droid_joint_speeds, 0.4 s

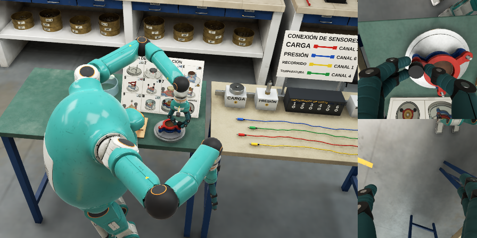R joints 65 111 -54 130 107 -81 -52, 297 -383 162, 0 0 -100, 0 100 0, 126, tips 0 -75 146, 12 74 147, -12 74 147. L joints 96 47 -83 109 -86 80 -135, 403 74 88, 0 0 -100, -82 58 0, 20, tips 0 19 146, 12 -18 147, -12 -18 147. Torso joints 485. Base. Camera -185 -1083 1260, 34 67 -66, 91 -42 4

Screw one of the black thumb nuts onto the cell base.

[0.00, 0.00, 0.00, 0.00, 0.00, 0.00, 0.00, 0.00, 0.000, 0.000, 0.000, 0.000, 0.000, 0.000, 0.000, 0.000, 0.000, 0.03, -0.01, -0.04, 0.00, 0.02, -0.03, 2.00, 0.70, 0.000, 0.019, 0.000, 0.000, -0.016, 0.000, 0.000, -0.023, 0.000, 0.000, 0.000, 0.000, 0.000]
